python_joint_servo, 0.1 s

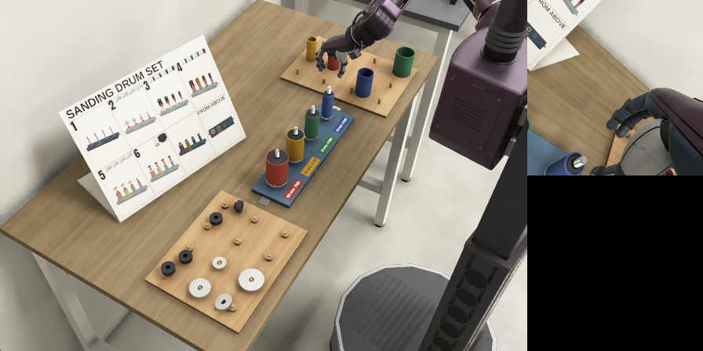R joints 110 31 -117 129 53 -71 103, 452 -39 177, 2 0 -100, 100 9 2, 40, tips 12 13 105, 20 66 106, 5 66 105, -8 33 55, -18 33 50. Torso joints 730. Base. Camera -213 974 1107, 44 -50 -74, -75 -66 0
arm.servo_j([1.926, 0.543, -2.048, 2.249, 0.922, -1.234, 1.801])
arm.gripper.move(0.040)
arm.move_thumb(0.012, 0.013, 0.105)
arm.move_index(0.020, 0.066, 0.106)
arm.move_middle(0.005, 0.066, 0.105)
arm.move_ring(-0.008, 0.033, 0.055)
arm.move_little(-0.018, 0.033, 0.050)
torso.move(0.730)
base.move(0.000, 0.000, 0.000)

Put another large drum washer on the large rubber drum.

arm.servo_j([1.925, 0.537, -2.047, 2.247, 0.923, -1.235, 1.802])
arm.move_little(-0.017, 0.032, 0.050)
base.move(0.000, 0.003, 0.000)
